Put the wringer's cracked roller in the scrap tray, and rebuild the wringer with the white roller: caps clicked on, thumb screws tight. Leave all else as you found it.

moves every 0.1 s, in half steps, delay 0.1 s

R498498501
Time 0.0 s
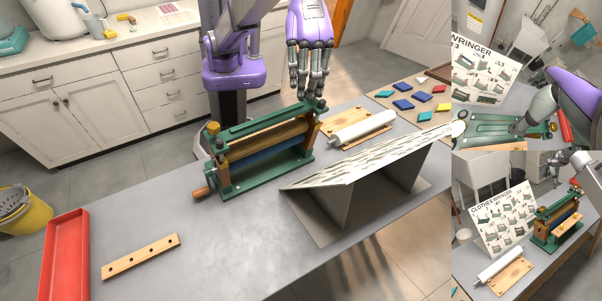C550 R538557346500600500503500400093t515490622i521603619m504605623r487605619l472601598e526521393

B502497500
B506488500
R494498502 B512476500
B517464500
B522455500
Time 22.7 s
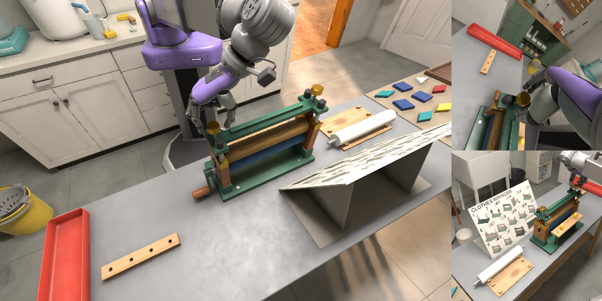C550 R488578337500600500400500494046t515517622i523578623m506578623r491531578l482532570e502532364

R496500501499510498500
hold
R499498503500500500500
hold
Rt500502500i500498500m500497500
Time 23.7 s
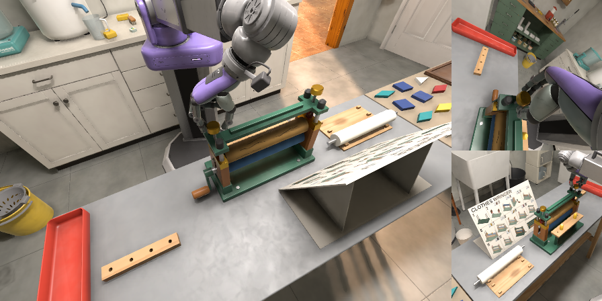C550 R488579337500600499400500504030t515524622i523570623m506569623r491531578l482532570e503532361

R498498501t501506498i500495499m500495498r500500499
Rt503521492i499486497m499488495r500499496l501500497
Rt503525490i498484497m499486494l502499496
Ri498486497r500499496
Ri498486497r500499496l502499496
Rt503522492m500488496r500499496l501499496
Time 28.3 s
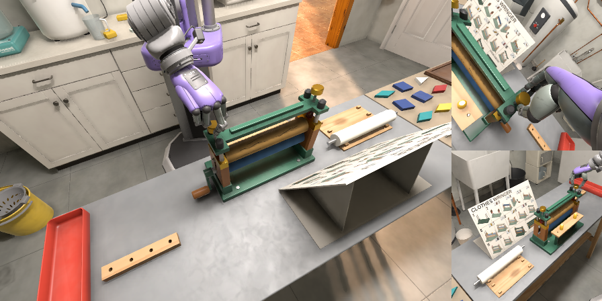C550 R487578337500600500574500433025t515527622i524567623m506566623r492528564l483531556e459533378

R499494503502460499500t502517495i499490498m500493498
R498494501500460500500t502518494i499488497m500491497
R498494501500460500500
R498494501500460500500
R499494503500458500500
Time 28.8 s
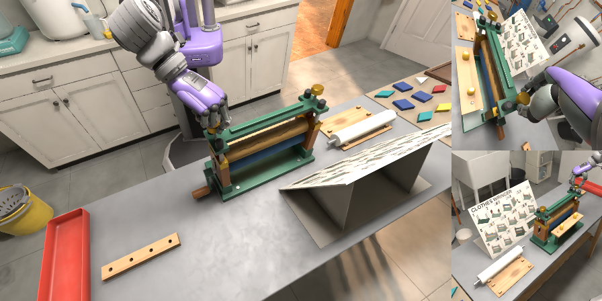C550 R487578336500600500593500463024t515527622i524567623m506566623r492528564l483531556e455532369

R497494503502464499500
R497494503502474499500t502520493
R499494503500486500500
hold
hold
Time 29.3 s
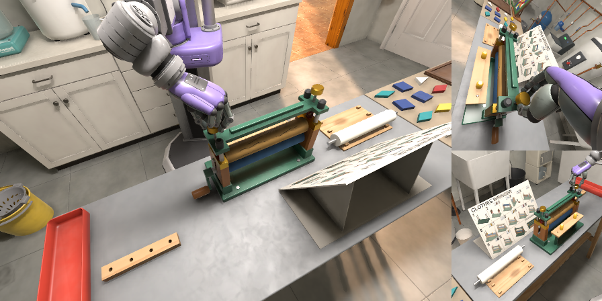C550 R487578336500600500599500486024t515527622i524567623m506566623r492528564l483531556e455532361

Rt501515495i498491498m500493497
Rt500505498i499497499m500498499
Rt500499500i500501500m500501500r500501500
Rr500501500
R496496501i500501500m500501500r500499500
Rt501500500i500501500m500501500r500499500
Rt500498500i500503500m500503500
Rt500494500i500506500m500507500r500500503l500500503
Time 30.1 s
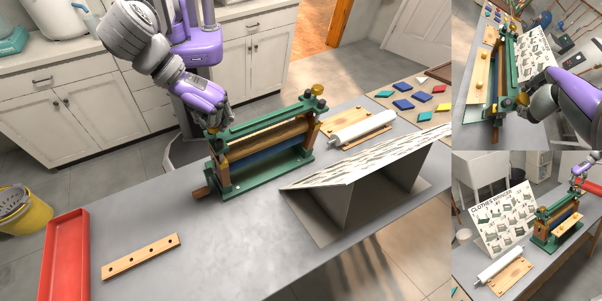C550 R487578337500600500599500486029t515525622i524569623m506569623r493528565l483531557e455532361

Rt500492500i500509500m500509500r499501506l499500505
Ri500506500l499501510
Rt500497500r499503506l500500506
Rr500502506
Rr500502504l500501502
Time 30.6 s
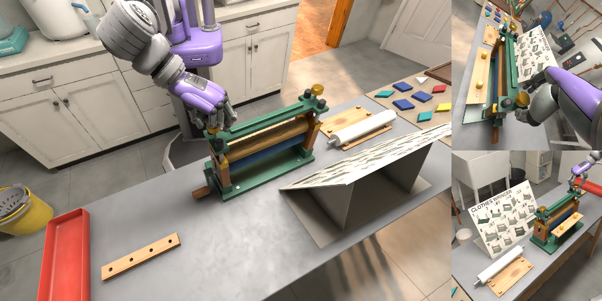C550 R487578337500600500599500486046t515517622i524578623m506578623r492530573l482531565e455532361

Rr500501503l500501502
Rr500500502l500501505
hold
hold
R499498503500508500500
R499498503500516500500
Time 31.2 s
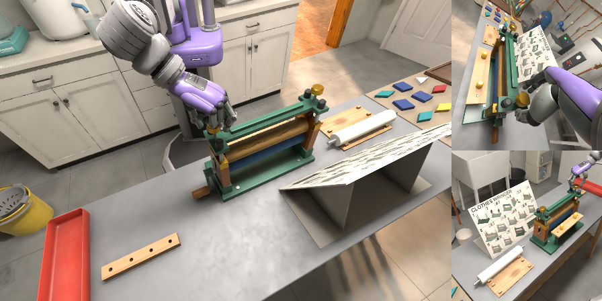C550 R487578337500600500599500486046t515517622i524578623m506578623r492531578l482532570e455532361

R499498503499528498500
R498496501499536498500
R498498501500540500500
R499498503500540500500
R497498503500540500500
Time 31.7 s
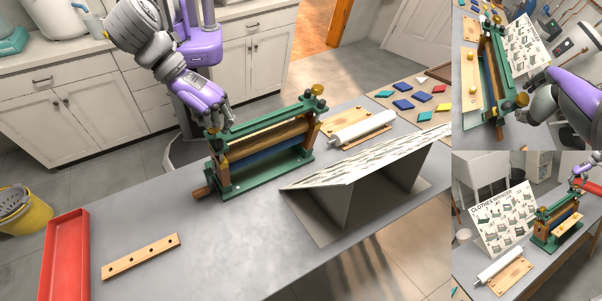C550 R487577336500600500592500462046t515517622i524578623m506578623r492531578l482532570e455532368

R497498503498540501500
R497500503498540501500
R499500503498538501500
R499498503500538500500
R498498501500540500500
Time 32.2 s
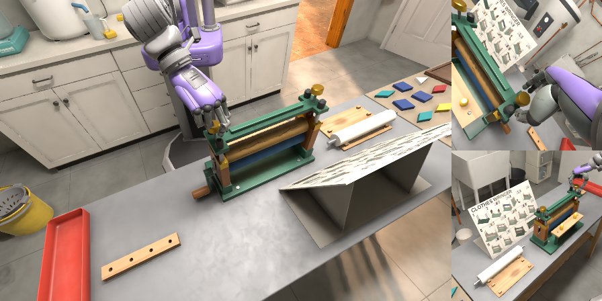C550 R487578337500600500573500432046t515517622i524578623m506578623r492531578l482532570e458532377

R496498501500540500500
R498498501498540501500
R498498501498540501500
R498500501498540501500
R498500501500540500500
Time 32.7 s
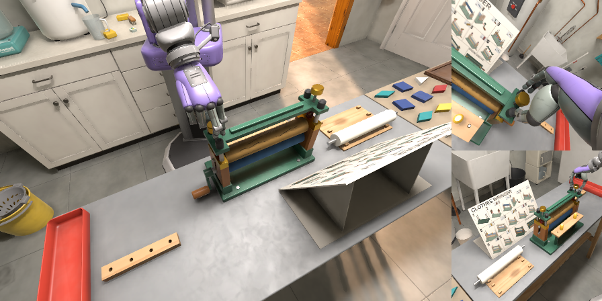C550 R487578337500600500544500410046t515517622i524578623m506578623r492531578l482532570e464532384

R498498501500540500500
R498498501500540500500
R499498503500540500500
R499500503500540500500
R498500501498538501500
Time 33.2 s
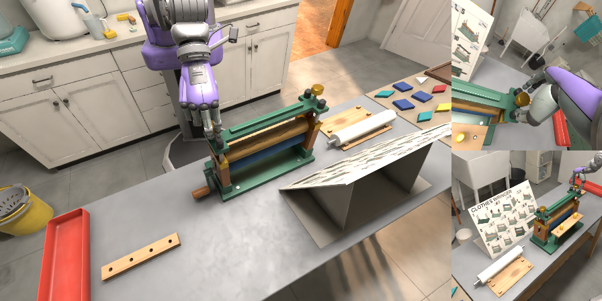C550 R487578337501600500510500400046t515517622i524578623m506578623r492531578l482532570e471533387

R498500501501540502500
R500498500501540502500
R500498500500540500500
R498498501500540500500
R496498501500538500500
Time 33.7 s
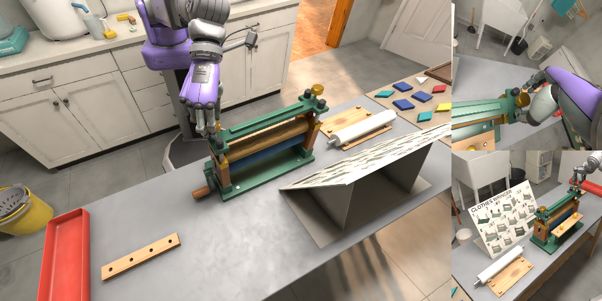C550 R487578337500600500474500403046t515517622i524578623m506578623r492531578l482532570e480533387

R498498501500540500500
R498498501500540500500
R498498501501540502500
R496498501501538502500
R499500503500538500500
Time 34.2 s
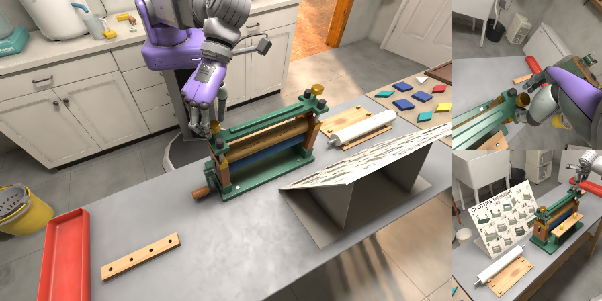C550 R487578337500600500442500419046t515517622i524578623m506578623r492531578l482532570e488532383

R499500503500540500500
R498498501500540500500
R498498501500540500500
R498500501500540500500
R498500501503540501500
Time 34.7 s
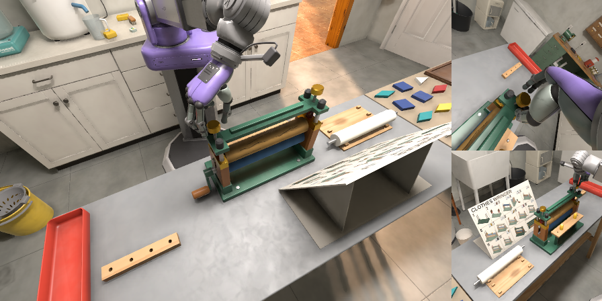C550 R487578337500600499417500444046t515517622i524578623m506578623r492531578l482532570e495532377

R498498501503538501500
R498498501500540500500
R499498503500540500500
R499498503500540500500
R498498501500538500500
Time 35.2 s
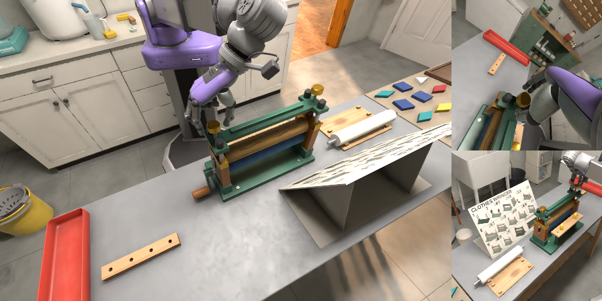C550 R487578337500600499403500477046t515517622i524578623m506578623r492531578l482532570e501532369

R496500501502530499500
R496500501502522499500
R496498501500512500500
hold
hold
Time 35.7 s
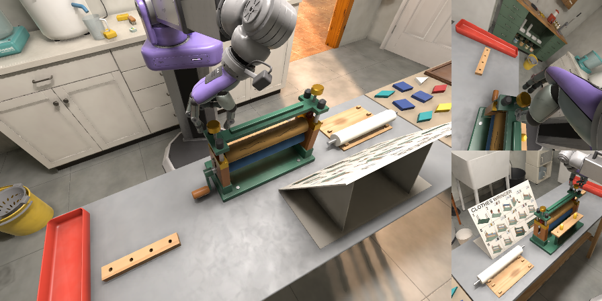C550 R487578337500600499400500501046t515517622i524578623m506578623r492531578l482532570e502532362

hold
Rt500504500i500496500m500496500
Rt500507500i500493500m500492500
Rt500510500i500490500m500490500
Rt500510500i500495500m500494500
Rt500504500i500495500m500494500
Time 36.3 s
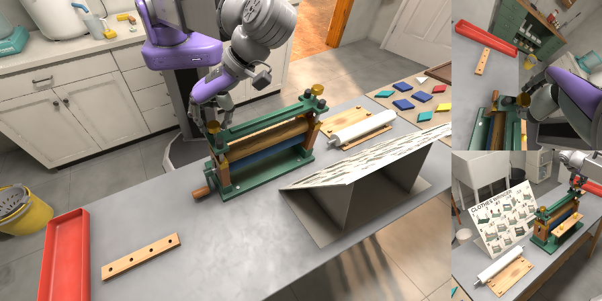C550 R487578337500600499400500501030t515524622i524569623m506569623r492531578l482532570e502532362

Rt501504498i499498500m500497499
Rt502519493i498491498m499490496r500499497l500500498
Rt504532486i498485496m499484493r500499496l501499496
Rt504533485i498484495m499484493r500499496l502499496
Rt504534485i498483495m500483493r500499496l502500496
Rt504533486r500499496l501500496
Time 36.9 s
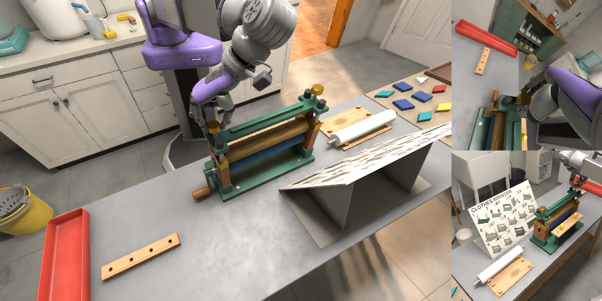C550 R487579337500600499400500501024t515527622i524566623m506566623r492530575l483531566e503532362

Rt503531487i498485496m500484494r500499496l501499496
Rt503528488i498487496m499486494r500499496l501499496
R498498501500496500500t502524491i498489497m499488495r500499496
R498498501500490500500t502521493i498491498m499490496r500499496l500500498
R498498501500480500500t501520493r500499496
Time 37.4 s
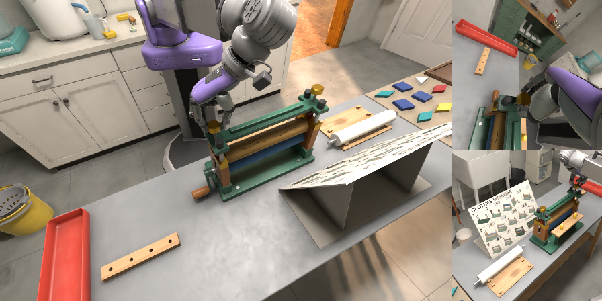C550 R487578337500600500400500500024t515527622i524565622m506566623r492529569l484530560e502532362

R498498501500468500500t501519493i499491498r500500496l500501499
R499498503500462500500t501518494m500491497l500501499
R499498503500462500500t501520493m500490496l500501499
R499496503500462500500t501523492i498489497m500489495r500500497
R499496503499460498500m500488495
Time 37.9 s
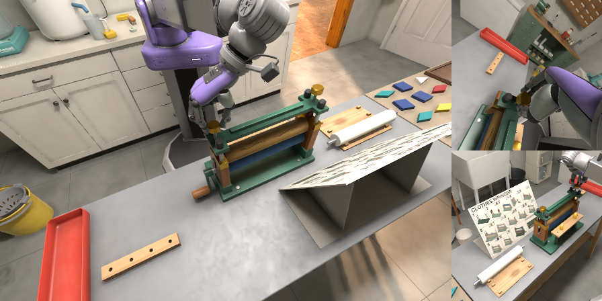C550 R487578337499600500403500474024t515527622i524566623m506566623r492528566l483531557e500532369

R497496503499460498500t501524491i498488497r500501498
R497496503500460500500t501525491i498487497m500487495
R497496503498460501500t501526490
R497496503497462499500
R497496503499462498500t501524491i498488497
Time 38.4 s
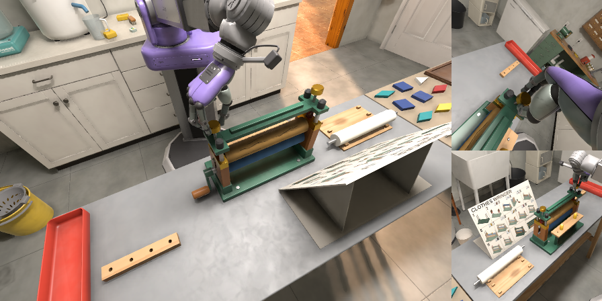C550 R487578337499600500418500442024t515527622i524566623m506566623r492529564l483531557e495532377

R497496503500462500500
R497496503500460500500t500522492i498489497m499488495
R497496503499460498500m499488496
R496496501499460498500t500521493m500489496
R496496501500462500500
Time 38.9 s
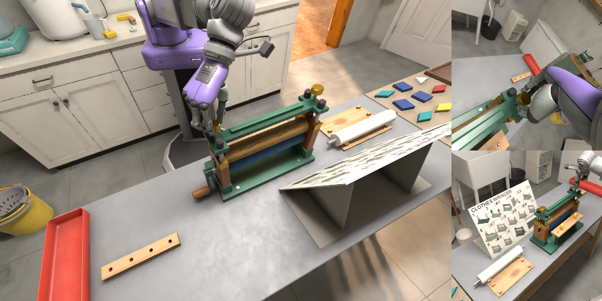C550 R487578337500600500443500418024t515527622i524566623m506566623r492529564l483531557e488533384

R497496503500462500500
R497496503499462498500t500522492m499488495
R497496503499460498500
R497496503499460498500
R496496501499462498500
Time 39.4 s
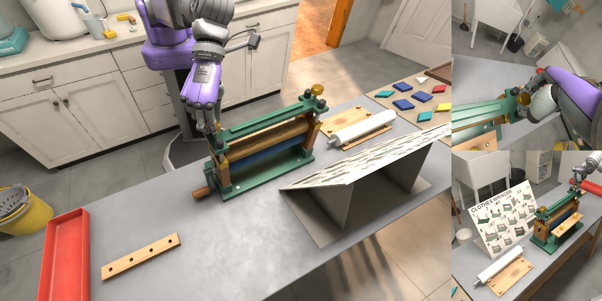C550 R487578337500600500475500403024t515527622i524566623m506566623r492529564l483531557e480533387

R496496501500462500500
R496496501500460500500t500523492i498488497
R496496501502460499500
R496496501501460497500
R496494501499460498500
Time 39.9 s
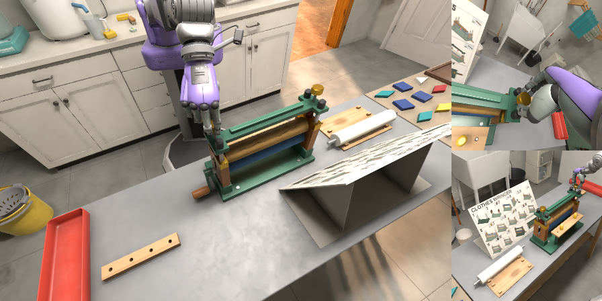C550 R487578337500600500510500400024t515527622i524566623m506566623r492529564l483531557e472533387

R496494501499462498500
R496494501500462500500
R497494499502460499500
R496494500502460499500
R496496501501460497500
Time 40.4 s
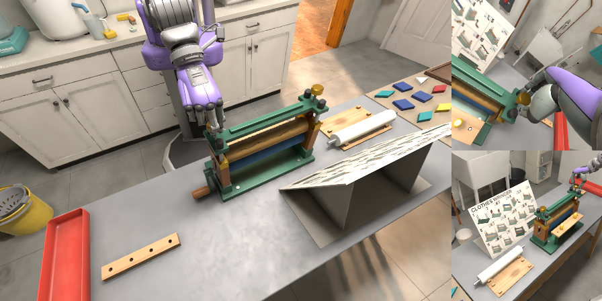C550 R487578337500600500547500412024t515527622i524566623m506566623r492529564l483531557e463532383

R496496501499460498500
R497496503500460500500
R497496503500462500500
R499496503502462499500
R498496501502460499500
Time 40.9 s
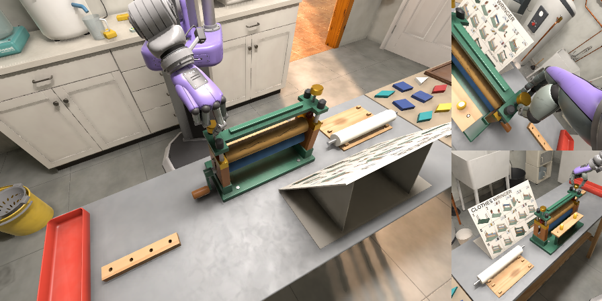C550 R487578337500600499574500433024t514527622i523566623m506566623r492529564l483531557e458532376

R498494501502460499500
R498494501499460498500
R498494501499462498500
R496494501500462500500
R496494501502466499500t500522492
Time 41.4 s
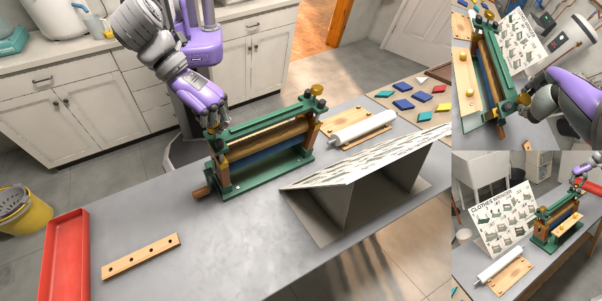C550 R487578337500600500591499459024t514527622i523566623m506566623r492529564l483531557e455532369

R496494501502472499500
R497494503500482500500
hold
hold
hold
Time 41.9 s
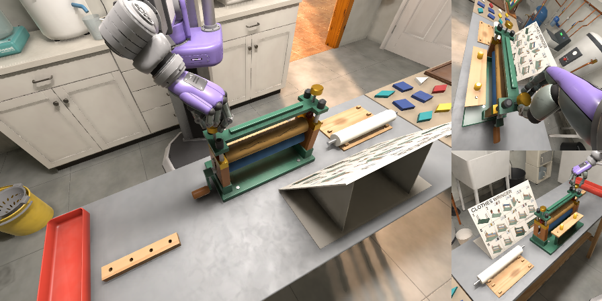C550 R487578337500600500598500479024t513527622i523566623m506566623r492529564l483531557e455532363

Rt500511497i499494499m500494498
Rt501500500i499500500m500499500r500500499
Rt500499500i500501500m500501500r500500499
R498496501r499500500
Rt500500499i500501500m500501500r499500500
Rt500499500r500500499
Rt500495500i500505500m500505500r500500501l500500501
Rt500492500i500508500m500508500r500500505l499501504
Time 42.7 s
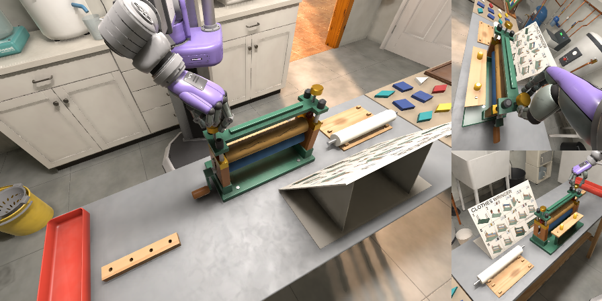C550 R487578337500600500598500479029t514524622i523568623m505569623r492529564l483531557e455532363

Rt501493500i500508500m501508500r499501510l500500505
Rt501497500l500500509
Rt501499500r499502507l500501507
Ri500501500r500502504l500501506
Rl500500504
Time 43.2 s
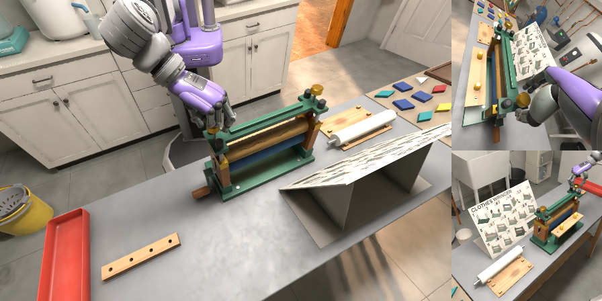C550 R487578337500600500598500479045t515517622i523577623m506578623r491530575l482532565e455532363

Rr500500501l500500504
Rr500500501
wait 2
R497498503500508500500
R497496503500518500500
R497496503500528500500
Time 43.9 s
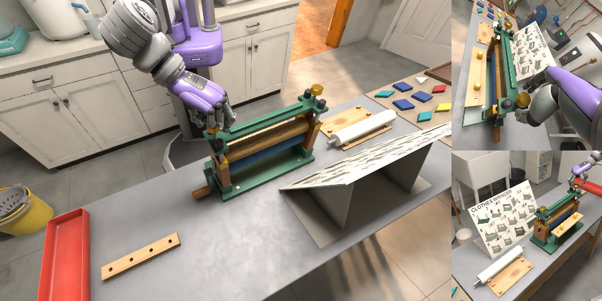C550 R487578337500600500597500477046t515517622i523578623m506578623r491531579l482532570e455532364

R498498501500536500500
R498498501500540500500
R499498503500540500500
R499498503498540501500
R499500503498540501500
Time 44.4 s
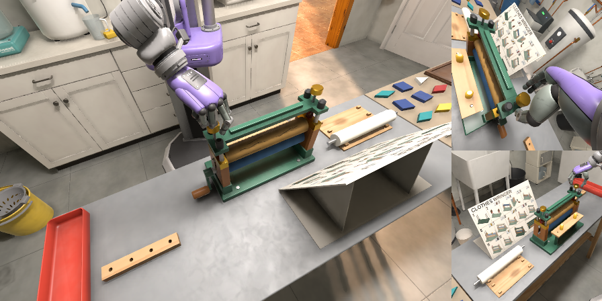C550 R487577337500600501586500449046t515517622i523578623m506578623r491531579l482532570e456532372

R501500502498540501500
R501498502500540500500
R498498501500540500500
R496498501498540501500
R497500503498540501500
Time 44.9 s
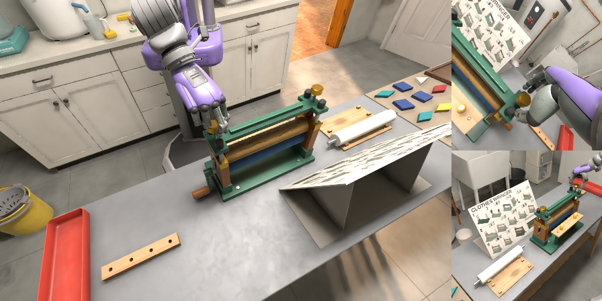C550 R487578337500600501559500420046t515517622i523578623m506578623r491531579l482532570e462532381

R497498503500540500500
R498498501500540500500
R498498501498542501500
R501498502498540501500
R499498503500540500500
